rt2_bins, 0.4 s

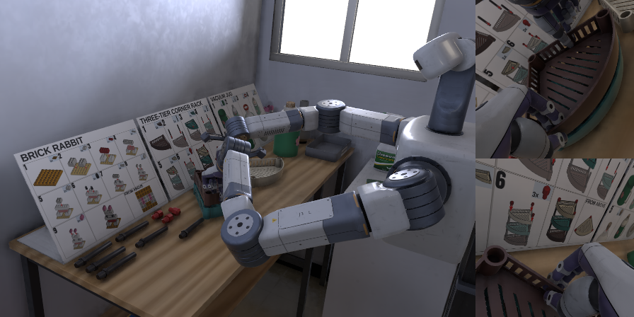R 717 -152 71, 0 0 -100, 71 -71 0, 0, tips 15 40 124, 23 52 126, 5 52 124, -10 41 58, -21 40 53. L 625 14 70, -1 0 -100, -87 50 0, 0, tips 17 -38 124, 26 -51 125, 7 -52 124, -10 -40 58, -22 -40 53. Camera 32 1022 659, 44 -82 -36, -87 -49 6

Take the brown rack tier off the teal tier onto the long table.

0 128 128 140 128 128 128 255 128 128 128 128 128 128 128 128 128 128 129 127 128 129 127 128 128 140 128 128 128 253 128 128 128 128 128 128 128 128 128 128 127 127 128 127 126
